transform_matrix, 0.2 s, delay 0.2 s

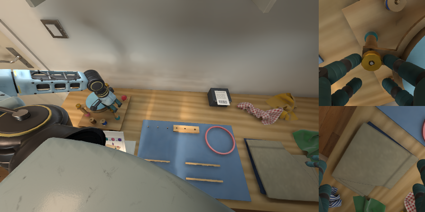R 378 -440 282, 0 0 -100, 50 87 0, 112, tips 19 -66 131, 19 66 131, -19 66 131, -19 -66 131. L 309 433 140, 8 0 -100, 3 100 1, 26, tips 18 21 131, 19 -21 131, -19 -21 131, -19 22 131. Base. Head 29 57. Camera 113 33 714, 47 26 -84, 48 -88 0
right matrix: -0.868 0.497 0.004 0.378 0.497 0.868 0.003 -0.440 -0.002 0.005 -1.000 0.282; gripper: 0.112; thumb: 0.019 -0.066 0.131; index: 0.019 0.066 0.131; middle: -0.019 0.066 0.131; ring: -0.019 -0.066 0.131
left matrix: -0.996 0.035 0.083 0.309 0.035 0.999 0.003 0.433 -0.082 0.006 -0.997 0.140; gripper: 0.026; thumb: 0.018 0.021 0.131; index: 0.019 -0.021 0.131; middle: -0.019 -0.021 0.131; ring: -0.019 0.022 0.131
base: 0.000 0.000 0.000
head: 0.500 1.000

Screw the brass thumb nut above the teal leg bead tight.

right matrix: -0.868 0.497 0.004 0.378 0.497 0.868 0.003 -0.440 -0.002 0.004 -1.000 0.282
left matrix: -0.996 0.036 0.083 0.310 0.036 0.999 0.002 0.432 -0.083 0.005 -0.997 0.139; gripper: 0.012; thumb: 0.018 0.015 0.131; index: 0.019 -0.014 0.131; middle: -0.019 -0.014 0.131; ring: -0.019 0.016 0.131
head: 0.499 0.998
